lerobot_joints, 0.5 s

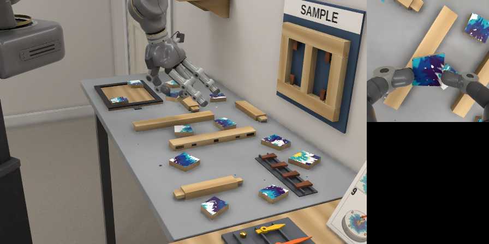R joints 22 36 -4 134 -12 -9 92, 463 -195 918, 27 -13 -95, -17 -98 9, 36, tips 0 -31 158, 30 126 155, 0 28 160, -30 125 156. Torso joints 889. Base. Camera -577 -792 1355, 80 44 -40, 48 -88 0
{"j1.pos": 22.0, "j2.pos": 36.3, "j3.pos": -4.1, "j4.pos": 134.2, "j5.pos": -12.5, "j6.pos": -9.4, "j7.pos": 91.7, "grip.pos": 24, "thumb_x.pos": 0.0, "thumb_y.pos": -31.1, "thumb_z.pos": 158.5, "index_x.pos": 30.3, "index_y.pos": 125.7, "index_z.pos": 155.3, "middle_x.pos": 0.0, "middle_y.pos": 28.0, "middle_z.pos": 160.4, "ring_x.pos": -30.3, "ring_y.pos": 125.3, "ring_z.pos": 156.2, "t1.pos": 888.8, "forward.pos": 0.0, "left.pos": 0.0, "turn_left.pos": 0.0}

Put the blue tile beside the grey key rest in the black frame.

{"j1.pos": 6.6, "j2.pos": 36.2, "j3.pos": -2.9, "j4.pos": 133.2, "j5.pos": -12.9, "j6.pos": -7.5, "j7.pos": 84.1, "grip.pos": 14, "thumb_x.pos": 0.0, "thumb_y.pos": -20.0, "thumb_z.pos": 153.1, "index_x.pos": 30.3, "index_y.pos": 125.5, "index_z.pos": 155.7, "middle_x.pos": 0.0, "middle_y.pos": 9.3, "middle_z.pos": 152.1, "ring_x.pos": -30.3, "ring_y.pos": 124.9, "ring_z.pos": 157.0, "t1.pos": 888.8, "forward.pos": 0.1, "left.pos": 0.0, "turn_left.pos": 0.0}
